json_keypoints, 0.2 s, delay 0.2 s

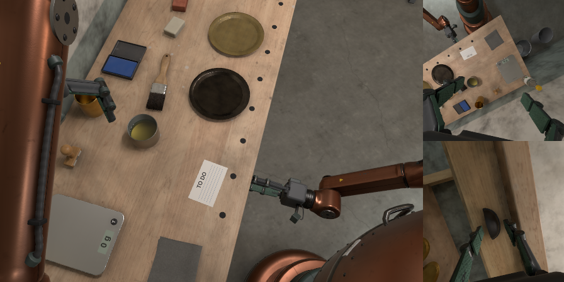R 484 57 49, 70 71 2, -1 -1 100, 56. L 564 425 624, 0 0 -100, 0 100 0, 138. Camera 255 340 1113, 36 -21 -91, -48 -88 2
{"right": {"points": [399.3, -28.4, 47.0, 484.2, 57.2, 10.8, 483.4, 56.4, 86.9]}, "left": {"points": [564.4, 425.3, 744.3, 564.3, 504.2, 624.3, 564.3, 346.2, 624.4]}}

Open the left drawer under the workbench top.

{"right": {"points": [408.3, -17.4, 48.1, 493.7, 67.0, 10.6, 493.5, 66.9, 86.2]}, "left": {"points": [564.5, 425.2, 744.3, 564.4, 504.1, 624.2, 564.4, 346.1, 624.4]}}
